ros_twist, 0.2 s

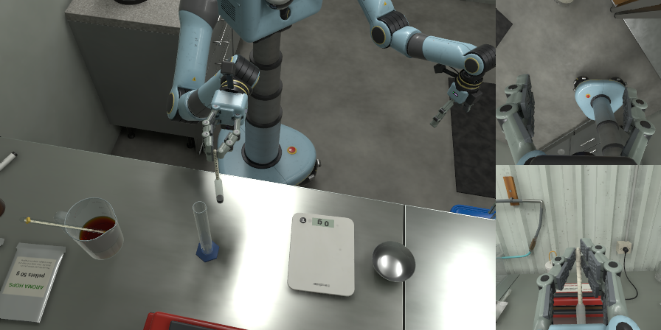R 570 -535 450, 71 -70 10, -70 -71 0, 7. L 614 241 78, 0 0 -100, 0 -100 0, 104. Camera 999 -750 1120, -46 31 -83, 56 83 0

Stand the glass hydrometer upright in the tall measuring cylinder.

right_twist: {linear: {x: -0.046, y: -0.106, z: 0.035}, angular: {x: 0.00, y: 0.00, z: 0.00}}
right_gripper: {position: 0.000}
left_twist: {linear: {x: 0.000, y: 0.000, z: 0.000}, angular: {x: 0.00, y: 0.00, z: 0.00}}
left_gripper: {position: 0.104}
